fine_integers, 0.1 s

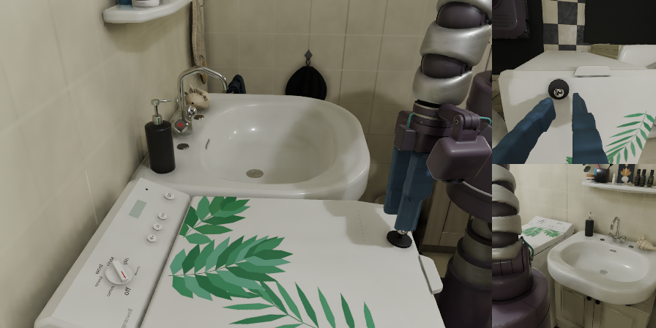R 402 475 942, 9 15 -98, -19 97 13, 34. Camera 606 1110 1395, 10 -87 -48, -99 -11 -1
40156,47486,94182,-2795,30152,2151,3430

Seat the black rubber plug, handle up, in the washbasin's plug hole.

40170,47627,94180,-2917,30115,2341,3731
